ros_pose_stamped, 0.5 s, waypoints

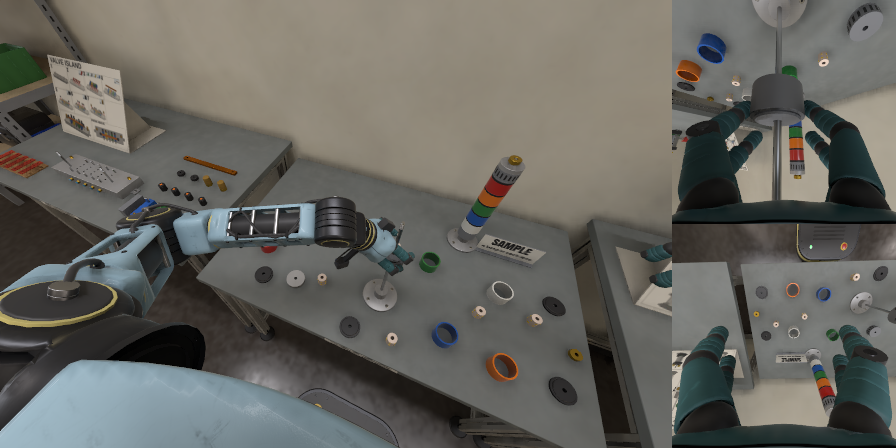R 415 -325 448, 0 0 -100, 0 100 0, 112, tips 19 -66 131, 19 66 131, -19 66 131, -19 -66 131. L 463 38 235, 50 -44 -75, 67 74 1, 48, tips 18 25 136, 19 -39 133, -19 -33 131, -19 33 131. Base. Camera 123 30 710, 57 26 -78, 41 -91 0
right_pose: {position: {x: 0.4152, y: -0.3248, z: 0.4483}, orientation: {x: -0.001, y: -1.000, z: 0.000, w: 0.001}}
right_gripper: {position: 0.1117}
right_thumb: {thumb_x: 0.0186, thumb_y: -0.0659, thumb_z: 0.1312}
right_index: {index_x: 0.0186, index_y: 0.0657, index_z: 0.1312}
right_middle: {middle_x: -0.0186, middle_y: 0.0657, middle_z: 0.1312}
right_ring: {ring_x: -0.0186, ring_y: -0.0657, ring_z: 0.1312}
left_pose: {position: {x: 0.4625, y: 0.0377, z: 0.2351}, orientation: {x: 0.338, y: 0.872, z: -0.123, w: 0.333}}
left_gripper: {position: 0.0481}
left_thumb: {thumb_x: 0.0185, thumb_y: 0.0253, thumb_z: 0.1358}
left_index: {index_x: 0.0186, index_y: -0.0390, index_z: 0.1327}
left_middle: {middle_x: -0.0186, middle_y: -0.0328, middle_z: 0.1306}
left_ring: {ring_x: -0.0186, ring_y: 0.0329, ring_z: 0.1308}
base: {forward: 0.0000, left: 0.0000, turn_left: 0.000}

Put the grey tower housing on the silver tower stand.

right_pose: {position: {x: 0.4151, y: -0.3248, z: 0.4483}, orientation: {x: -0.001, y: -1.000, z: 0.000, w: 0.000}}
left_pose: {position: {x: 0.4621, y: 0.0366, z: 0.1371}, orientation: {x: 0.338, y: 0.872, z: -0.122, w: 0.333}}
left_gripper: {position: 0.0338}
left_thumb: {thumb_x: 0.0184, thumb_y: 0.0148, thumb_z: 0.1340}
left_index: {index_x: 0.0186, index_y: -0.0244, index_z: 0.1315}
left_middle: {middle_x: -0.0186, middle_y: -0.0325, middle_z: 0.1305}
left_ring: {ring_x: -0.0186, ring_y: 0.0324, ring_z: 0.1306}
base: {forward: -0.0001, left: -0.0001, turn_left: 0.000}
